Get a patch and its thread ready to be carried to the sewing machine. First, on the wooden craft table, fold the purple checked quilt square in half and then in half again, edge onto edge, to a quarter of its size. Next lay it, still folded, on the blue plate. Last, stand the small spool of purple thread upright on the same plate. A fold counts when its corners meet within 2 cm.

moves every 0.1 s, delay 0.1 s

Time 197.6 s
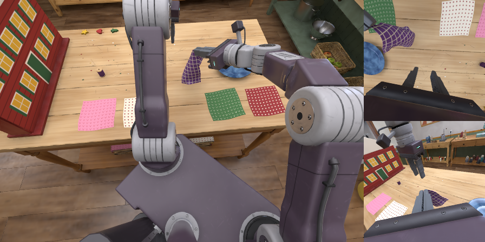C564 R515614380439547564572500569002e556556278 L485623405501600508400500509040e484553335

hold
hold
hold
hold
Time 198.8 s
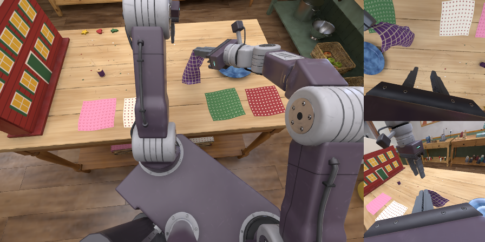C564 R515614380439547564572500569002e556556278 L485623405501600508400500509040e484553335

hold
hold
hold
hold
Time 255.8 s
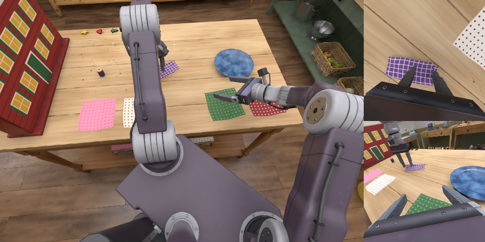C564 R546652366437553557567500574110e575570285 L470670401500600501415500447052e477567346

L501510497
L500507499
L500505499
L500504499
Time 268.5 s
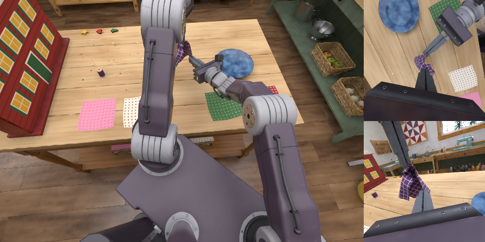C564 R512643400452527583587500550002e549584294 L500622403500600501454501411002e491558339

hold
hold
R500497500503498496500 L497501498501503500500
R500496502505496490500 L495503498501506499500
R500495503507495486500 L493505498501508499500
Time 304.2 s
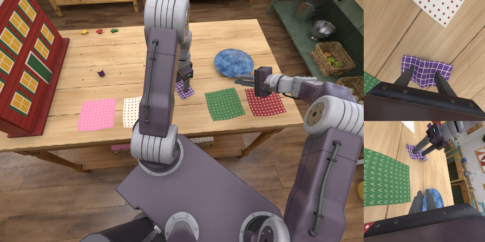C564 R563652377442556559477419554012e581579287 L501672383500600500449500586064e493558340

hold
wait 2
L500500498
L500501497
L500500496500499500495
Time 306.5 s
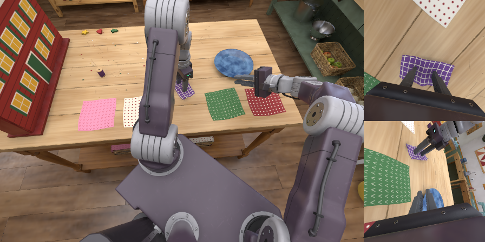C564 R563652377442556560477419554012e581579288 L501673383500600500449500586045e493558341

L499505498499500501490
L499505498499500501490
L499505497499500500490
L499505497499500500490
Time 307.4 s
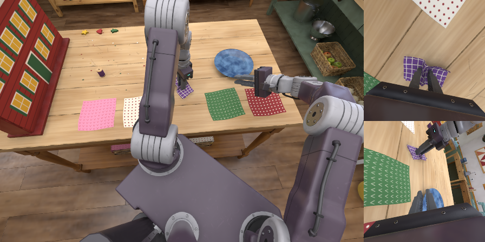C564 R563652377442556559477419554012e581579288 L501673383500600500449500586020e493558340

L500494498
L500490498501500500540
L500489498501500500539
L500490499500500500540
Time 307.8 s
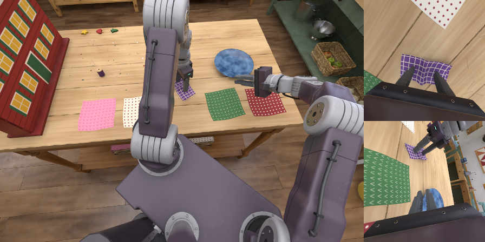C564 R563652377442556559477419554012e581579287 L501670383500600501449499586070e493556337

L500493499
L500495499
L501497499
hold
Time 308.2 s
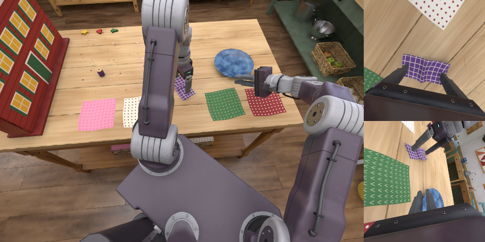C564 R563652377442556559477419554012e581579287 L501668382500600501449499586099e493555337

L500499499
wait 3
L500500497500500500481
L501501496500500500463
L501502497
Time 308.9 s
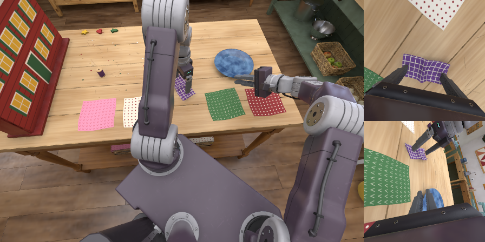C564 R563652377442556559477419554012e581579287 L501668382500600501449500586099e493555337

L500503498501500500462
L500506499500500500500
L500508499
L500508499
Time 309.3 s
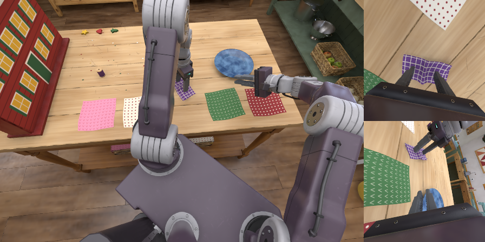C564 R563652377442556559477419554012e581579287 L501670382500600500449500586060e493556338

L500507499
L500505499500500501500
L500504499
hold
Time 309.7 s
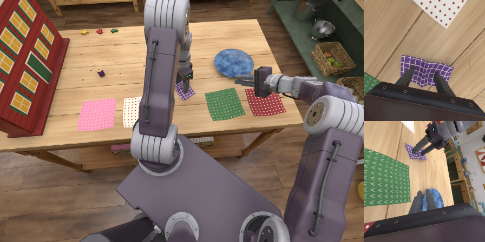C564 R563652377442556559477419554012e581579287 L501673382500600500449500586060e493558339

L500504499500500500505
L500504500
L499504501500500500507
L498504501
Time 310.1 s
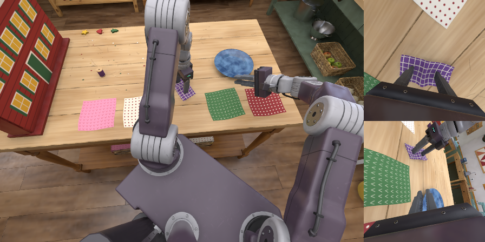C564 R563652377442556559477419554012e581579288 L501673383500600500449500586069e493558340

L498504501
L498504501
L498504501
hold
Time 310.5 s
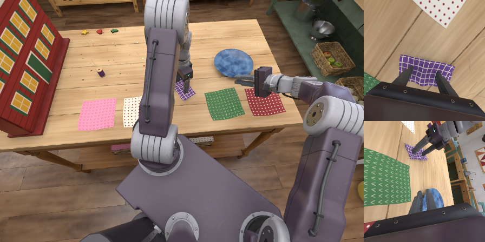C564 R563652377442556560477419554012e581579288 L501673383500600500449500586069e493558341

hold
L498504499499500501490
L498504499499500500490
L499504499500500500490
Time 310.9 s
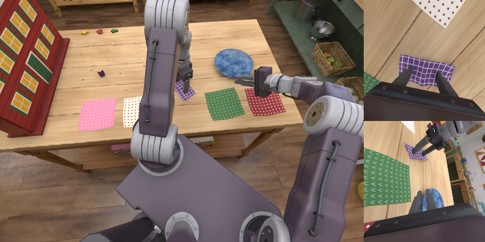C564 R563652377442556560477419554012e581579288 L501673383500600500449500586069e493558341

hold
hold
L498504499499500500490
L499504498499500500490
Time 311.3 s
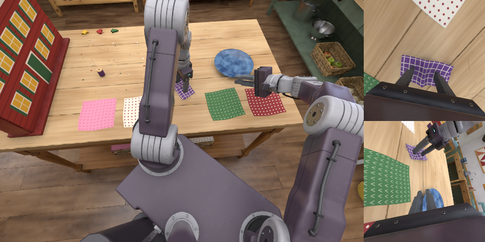C564 R563652377442556560477419554012e581579288 L501673383500600500449500586059e493558340

L500504498499500501490
L500504498499500501490
L500504498499500500490
L500504498499500500490
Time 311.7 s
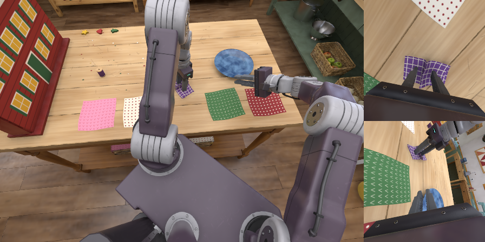C564 R563652377442556560477419554012e581579288 L501673384500600500449500586040e493559340

hold
L500504498500500500497
hold
L500504498499500500500
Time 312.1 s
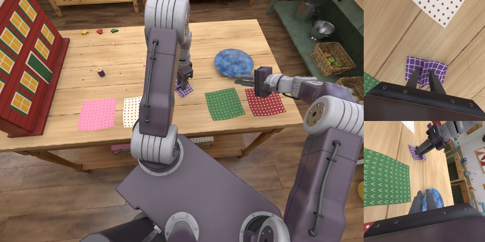C564 R563652377442556560477419554012e581579288 L501673384500600500449500586029e493558340

hold
hold
L499504497500500500494
L499504497500500500490
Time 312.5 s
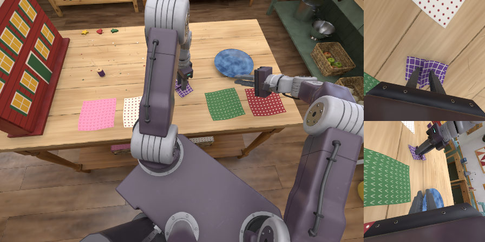C564 R563652377442556559477419554012e581579288 L501673384500600500449500586025e493559340

hold
L500504498499500500493
L499504498
L499504497
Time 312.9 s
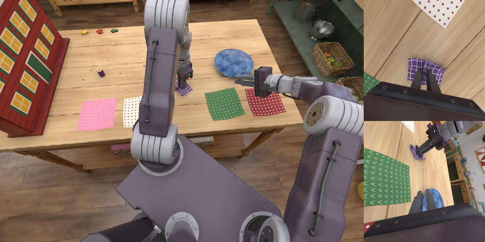C564 R563652377442556560477419554012e581579288 L501673384500600500449500586015e493558340

hold
hold
L500504498499500500513
L500504498499500500529
hold
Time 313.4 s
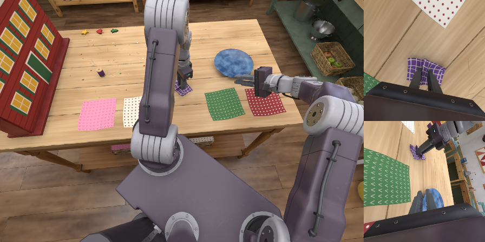C564 R563652377442556560477419554012e581579288 L501673383500600500449500586044e493558340

hold
hold
L500503498500500500516
hold
L500503498499500500513
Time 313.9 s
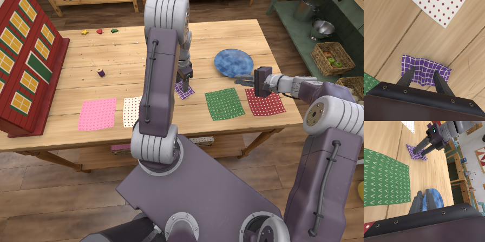C564 R563652377442556559477419554012e581579288 L501673383500600500449500586059e493558340

hold
hold
L499502499500500500500
L499500498500500500497
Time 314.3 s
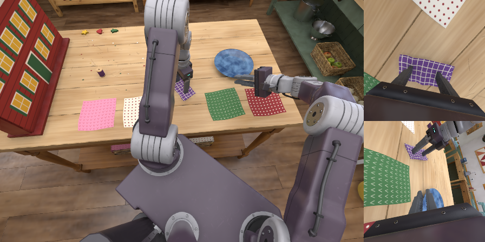C564 R563652377442556559477419554012e581579288 L501673383500600500449500586072e493558340

L498495497501500500500
L497490496501500500490
L494485494
L491484492
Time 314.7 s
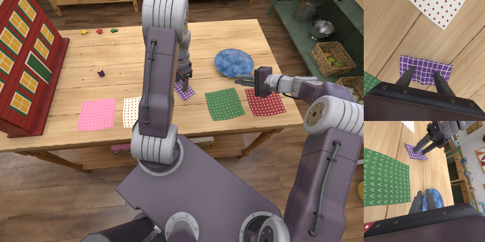C564 R563652377442556559477419554012e581579287 L500670382500600501449499586059e492556338

L493489494
hold
hold
hold
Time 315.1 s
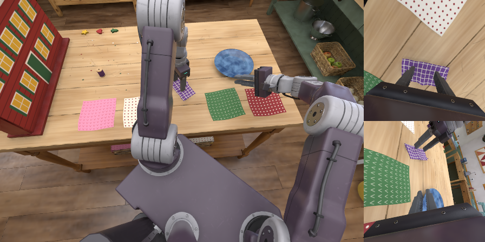C564 R563652377442556559477419554012e581579287 L497667381500600501449499586059e491553335

L499505498500498500495
L497511497500497500500
L498513497500497500500
L499511499500499500500
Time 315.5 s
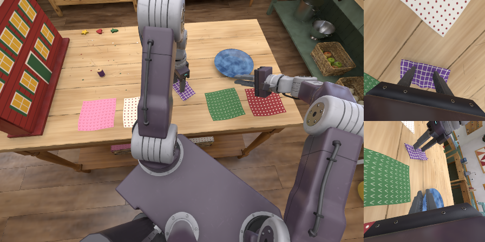C564 R563652377442556559477419554012e581579287 L497671380500600501446500584054e491555337

L500508499499500500500
L500507499
hold
L500504499499500500500
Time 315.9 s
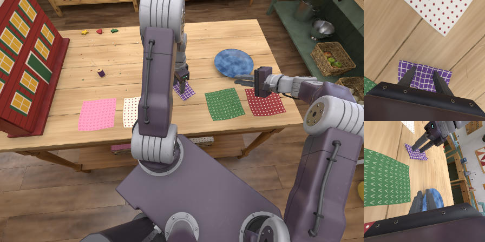C564 R563652377442556560477419554012e581579288 L497673381500600500446500584054e491557339

hold
hold
L500504498500500500500
L500504498500500500490
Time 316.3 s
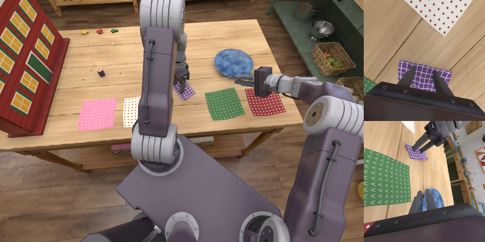C564 R563652377442556559477419554012e581579288 L497673381500600500446500584054e491557339

hold
L499504498500500500490
L500504498500500500490
L500504499499500500490
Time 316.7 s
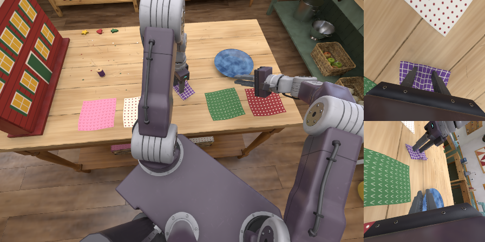C564 R563652377442556559477419554012e581579288 L497673381500600500446500584045e491557339

L499504499499500501490
L499504498500500501490
L499504497500500500500
L499504497500500500497
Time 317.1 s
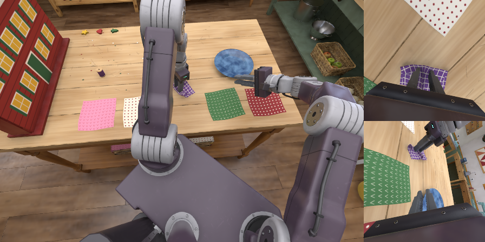C564 R563652377442556559477419554012e581579288 L497673381500600500446500584027e491557339

hold
hold
L500504498499500500509
L500504499499500500518
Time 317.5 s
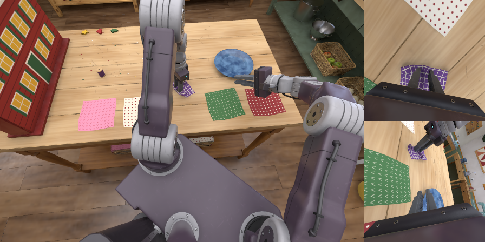C564 R563652377442556560477419554012e581579288 L497673381500600500446500584025e491556339

hold
hold
hold
L500503498500500500508
hold
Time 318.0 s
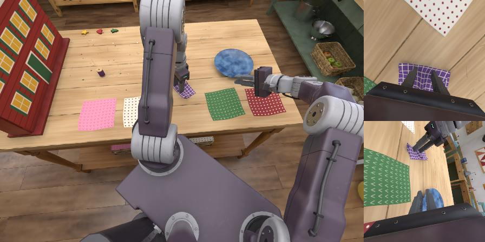C564 R563652377442556559477419554012e581579288 L497673381500600500446500584042e491557339

L500503498500500500506
hold
hold
hold
L500501498
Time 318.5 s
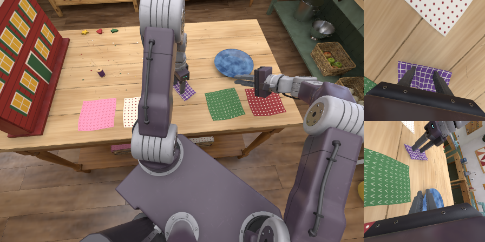C564 R563652377442556559477419554012e581579288 L497673381500600500446500584054e491557339

L501497499500499500508
L502492499501499500500
L503487500501500500526
L506485501
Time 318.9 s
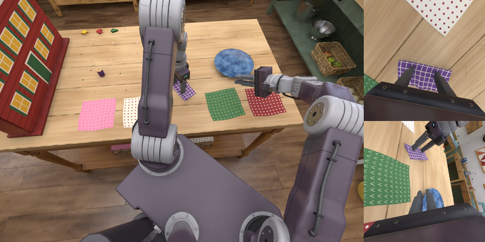C564 R563652377442556559477419554012e581579287 L497671380500600501445499584077e491556337

L509486503500500500511
L508492503
L506497503
hold
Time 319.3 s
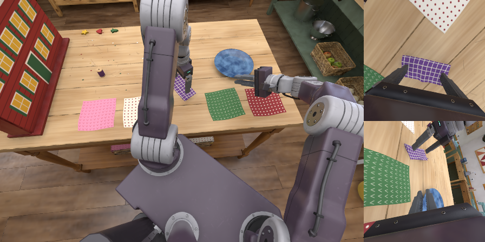C564 R563652377442556559477419554012e581579287 L500667382500600501445499584100e492554336

hold
hold
L501507498
L502515497
L502515497499500500500
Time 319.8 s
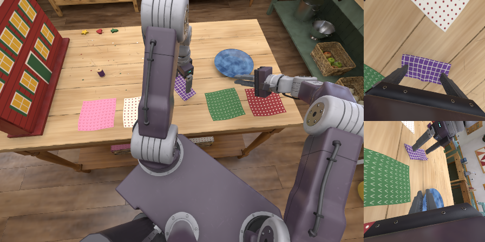C564 R563652377442556559477419554012e581579287 L501668382500600501445499584100e493555337

L501510498
L500506498
L500504498500500501500
L500505499
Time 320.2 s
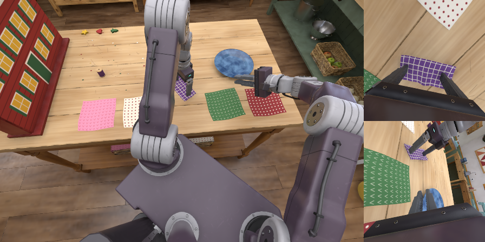C564 R563652377442556559477419554012e581579287 L501673382500600500445500584100e493557339

hold
L500504498500500500500
hold
hold
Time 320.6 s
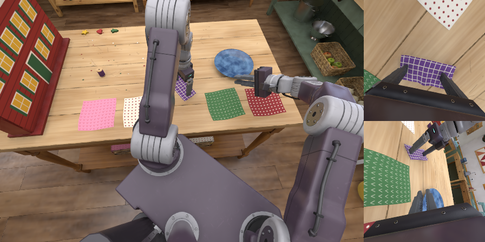C564 R563652377442556559477419554012e581579288 L501673382500600500445500584100e494558340

L499504499500500500504
L499504500500500500508
L498504501
hold
hold
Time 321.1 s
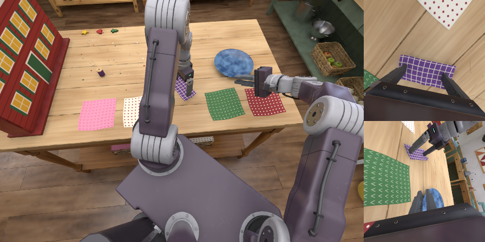C564 R563652377442556560477419554012e581579288 L501673383500600500445500584106e493558340

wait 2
L499505500500500500496
L499505499499500500490
hold
R500500500 L498505498499500500490
L499505497499500500490
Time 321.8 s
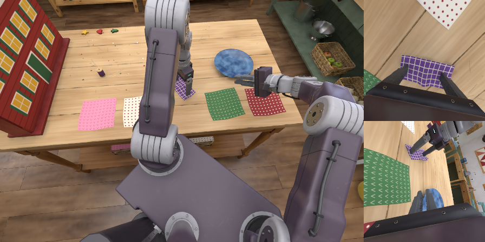C564 R563652377442556560477419554012e581579288 L501673383500600500445500584097e493558340

L500505497499500500490
L500505497499500500490
L499505497499500500490
hold
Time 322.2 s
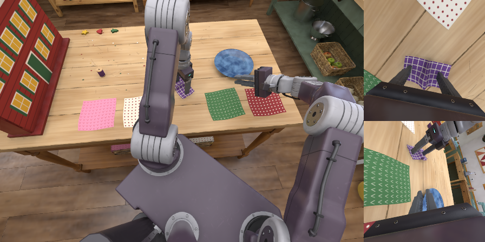C564 R563652377442556560477419554012e581579288 L501673383500600500445500584078e493558340

hold
L499505497499500500490
L499505497499500500490
L499505498499500500497
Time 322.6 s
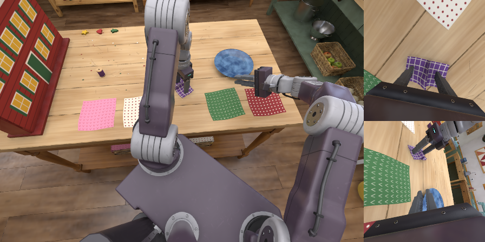C564 R563652377442556560477419554012e581579288 L501673383500600500445500584065e493558340

hold
hold
hold
L499505498499500500490
L500505498499500500490
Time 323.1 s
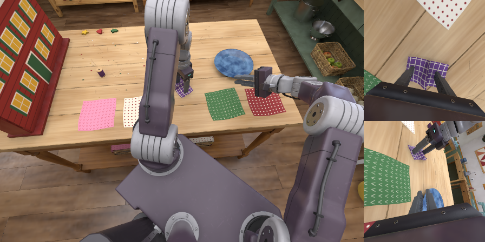C564 R563652377442556560477419554012e581579288 L501673383500600500445500584062e493558340

L500505498499500500496
hold
hold
L499506497500500500492
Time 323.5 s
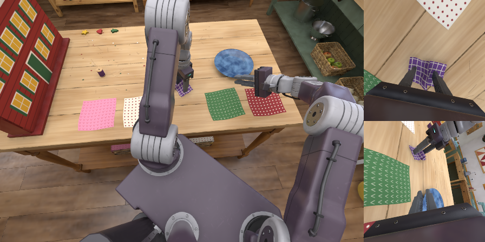C564 R563652377442556560477419554012e581579288 L501673383500600499445500584050e493558340

L499506497500500500490
L499506497499500500492
L500506499
hold
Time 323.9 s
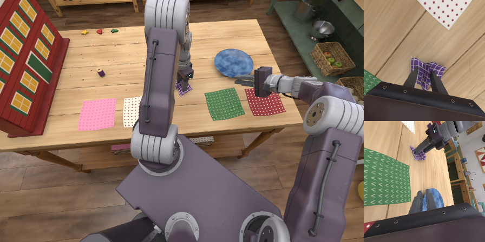C564 R563652377442556560477419554012e581579288 L501673383500600500445500584037e493558340

hold
hold
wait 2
L500500500500500500500
hold
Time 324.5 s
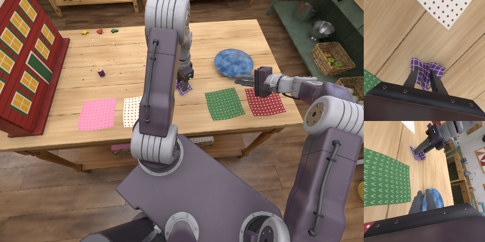C564 R563652377442556560477419554012e581579288 L501673383500600500445500583036e493558340

hold
hold
hold
L499503498499500500500
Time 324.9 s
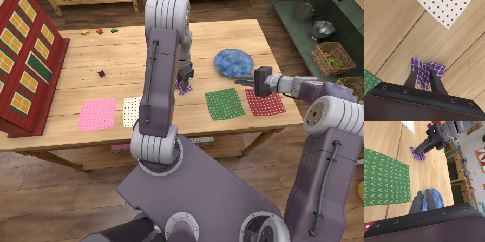C564 R563652377442556560477419554012e581579287 L501673383500600499445500583036e493558340

L499506497
L499506497
hold
hold
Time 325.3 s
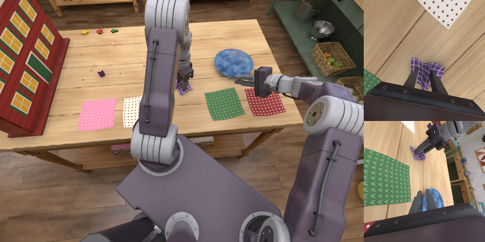C564 R563652377442556560477419554012e581579288 L501673383500600500445500583036e493558340

L499506497498500500494
L499505498499500500490
L499503498500500500490
L499501498500500500490
L499499499500500500500
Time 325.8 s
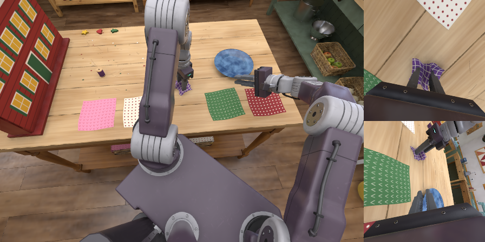C564 R563652377442556559477419554012e581579288 L501673383500600499445500583027e493558340

L499498499501500500490
L499497499501500500491
L500497499500500500492
L500497499500500500497
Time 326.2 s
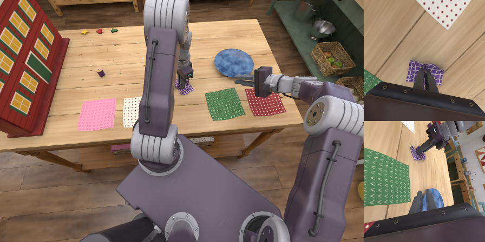C564 R563652377442556559477419554012e581579287 L501672382500600500445500583007e493557339

L500497498
hold
L500498499
hold
